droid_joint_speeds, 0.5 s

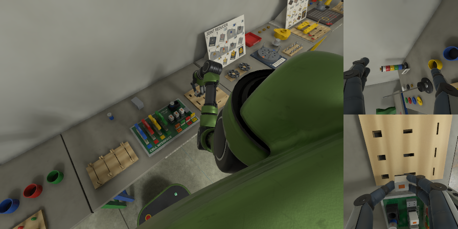R joints 43 18 95 25 -85 140, 492 -554 87, -5 -1 -100, -100 -1 5, 21, tips 0 -18 144, 12 20 146, -12 20 146. L joints 37 6 131 0 -109 0, 498 531 266, 75 56 -37, -29 -22 -93, 126, tips 0 75 145, 12 -74 147, -12 -74 147. Torso joints 655. Base. Head -37 57. Camera 89 -43 807, 43 -33 -84, -60 -80 0

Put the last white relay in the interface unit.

[-0.24, -0.35, 0.45, -0.12, -0.03, 0.25, 0.95, 0.000, 0.000, 0.000, 0.000, 0.000, 0.000, 0.000, 0.000, 0.000, 0.00, 0.00, 0.00, 0.00, 0.00, 0.00, 0.00, 0.000, 0.000, 0.000, 0.000, 0.000, 0.000, 0.000, 0.000, 0.000, 0.000, 0.000, 0.000, 0.000, 0.00, 0.00]
